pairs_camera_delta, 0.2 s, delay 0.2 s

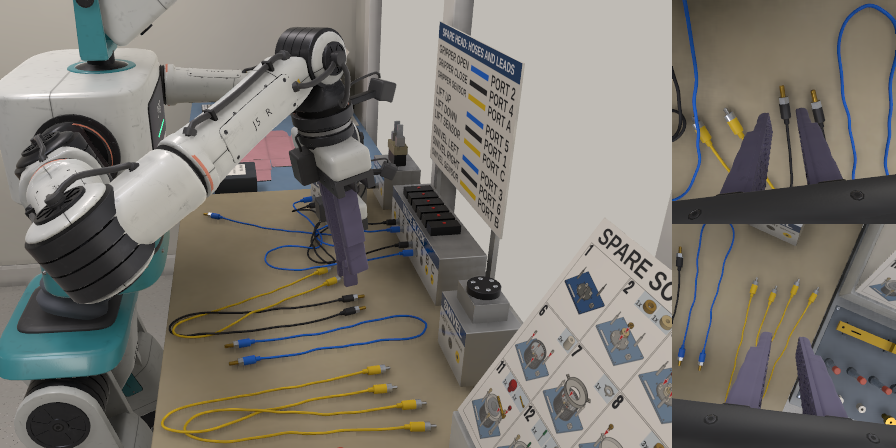R 19 41 829, 18 85 49, 39 40 -83, 27. L 20 91 1193, 7 88 46, 30 42 -85, 27. Base. Camera 1497, 1 -90 -43

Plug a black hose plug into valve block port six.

R: position x=+0 y=+0 z=+0 | L: position x=+0 y=+7 z=+3 rotation rx=-0.4 ry=+0.3 rz=+0.0 | base forward=+0 left=+0 turn_left=+0.0
